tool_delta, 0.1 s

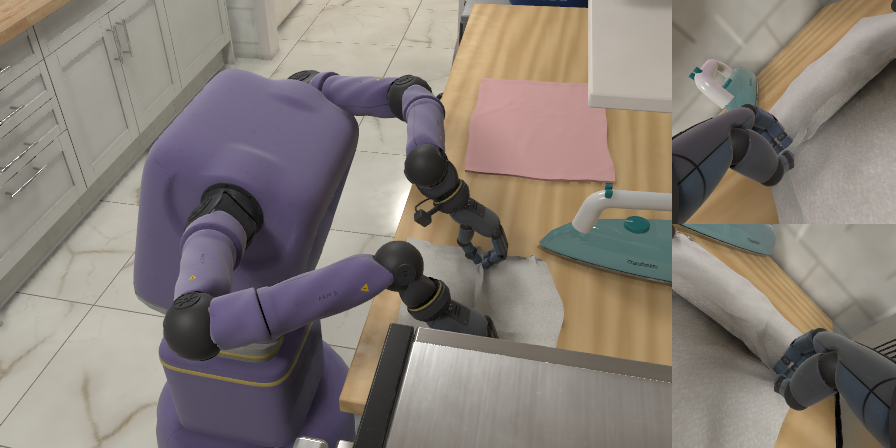R 147 818 733, 1 100 0, 97 -1 -25, 0, tips 18 38 100, 26 53 103, 7 53 103. L 203 818 953, 1 100 0, -97 1 25, 0, tips 18 -38 101, 26 -53 103, 7 -53 103. Camera 1730, -4 61 79, 100 6 0

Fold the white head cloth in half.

R500500503500500500508t499492504i500500502m500503503 L500500502500500500508t499508504i500500502m500497503
